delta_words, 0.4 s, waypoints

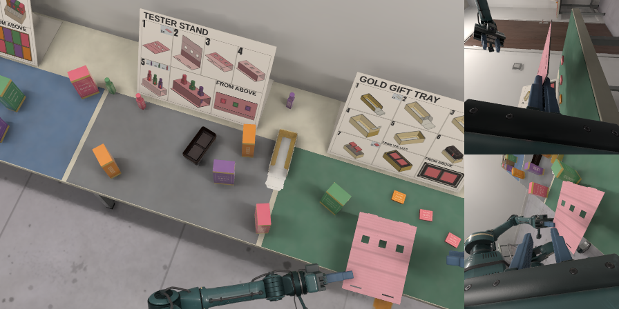R 523 1162 170, -85 49 20, 52 75 40, 31. L 317 1362 154, 98 -9 16, 6 98 20, 1. Base. Camera 1445, 0 94 35, 100 0 0

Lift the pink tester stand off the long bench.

R right 7 down 2 away 8 tipnear 18 cw 13 tipleft 11 L left 3 up 34 away 1 tipnear 1 cw 1 close 1 B500500500
